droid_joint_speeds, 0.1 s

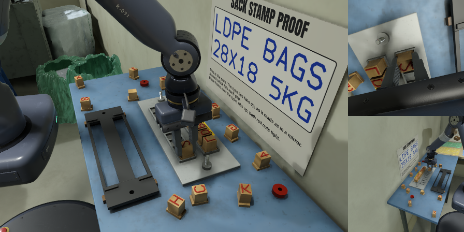R joints 13 42 94 -4 41 68, 494 -109 43, 5 -5 -100, -98 -20 -4, 25. Torso joints 480. Camera 387 -552 460, 15 80 -59, 98 -18 -1

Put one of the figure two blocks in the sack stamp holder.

[0.12, 0.17, -0.30, 0.34, 0.43, -0.36, 0.87, 0.000]
